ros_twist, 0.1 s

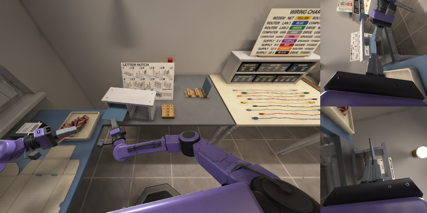R 544 202 111, 96 29 0, 0 0 100, 3. L 473 369 179, 48 -82 -31, -15 27 -95, 0. Base. Head -10 48. Camera 128 -13 659, 66 -12 -74, -17 -98 0

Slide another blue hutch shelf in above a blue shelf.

right_twist: {linear: {x: 0.019, y: -0.014, z: -0.007}, angular: {x: 0.00, y: 0.00, z: 0.00}}
right_gripper: {position: 0.000}
left_twist: {linear: {x: 0.000, y: 0.000, z: 0.000}, angular: {x: 0.00, y: 0.00, z: 0.00}}
left_gripper: {position: 0.000}
cmd_vel: {linear: {x: 0.000, y: 0.000}, angular: {z: 0.00}}
head: {pan: 0.00, tilt: 0.00}
